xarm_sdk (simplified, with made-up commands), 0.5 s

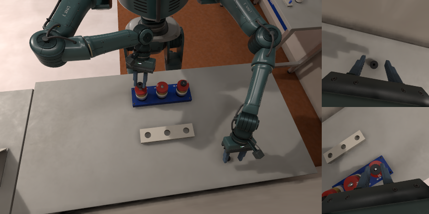R 337 -100 142, 46 -16 -87, -34 -94 -1, 29. L 692 255 60, 49 -1 -87, 0 -100 1, 56. Base. Camera 729 -79 787, -39 8 -92, 13 99 3
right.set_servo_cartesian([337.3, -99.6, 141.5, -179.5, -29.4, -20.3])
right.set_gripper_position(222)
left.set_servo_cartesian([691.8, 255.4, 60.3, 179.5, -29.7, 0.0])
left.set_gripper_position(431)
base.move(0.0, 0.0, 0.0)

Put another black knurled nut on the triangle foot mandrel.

right.set_servo_cartesian([338.7, -98.3, 133.9, -179.5, -29.4, -20.3])
right.set_gripper_position(148)
left.set_servo_cartesian([691.8, 255.3, 60.4, 179.5, -29.6, 0.0])
base.move(-0.1, 0.0, 0.0)
